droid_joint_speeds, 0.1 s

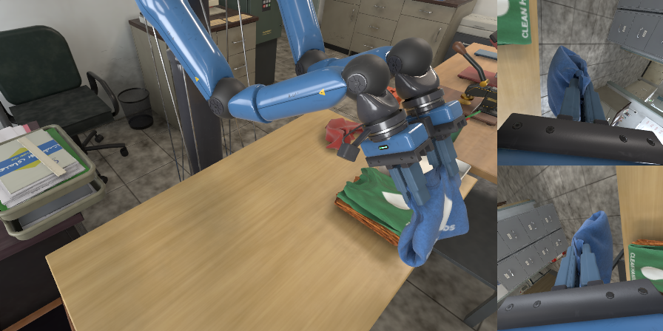R joints -16 36 84 -8 -79 -74, 744 -53 280, 67 6 -74, -75 5 -67, 10. L joints -16 36 84 -8 -79 -74, 745 60 280, 67 -5 -74, 75 4 66, 10. Torso joints 724. Base. Camera 825 -494 650, -58 47 -66, 62 78 0

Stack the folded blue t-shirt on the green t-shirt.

[0.01, 0.00, -0.02, 0.01, 0.01, 0.00, 0.94, 0.00, 0.01, -0.02, 0.00, 0.01, 0.00, 0.95, 0.000, -0.008, 0.220, 0.10]
